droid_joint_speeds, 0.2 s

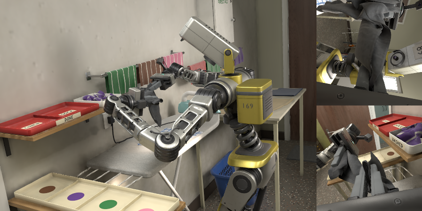R joints 85 18 -69 115 -110 38 23, 358 173 1202, 14 96 -26, 99 -15 0, 8. L joints 6 70 16 108 162 -96 17, 277 265 1181, -28 -95 -11, -19 -6 98, 4. Torso joints 421. Base. Camera -568 1483 1513, 55 -80 -24, -84 -54 -10

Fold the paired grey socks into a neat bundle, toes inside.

[-0.11, 0.01, -0.03, 0.04, -0.17, -0.07, 0.04, 0.94, 0.25, -0.02, -0.08, -0.09, 0.15, -0.03, 0.78, 1.00, -0.004, 0.000, 0.000, 0.00]
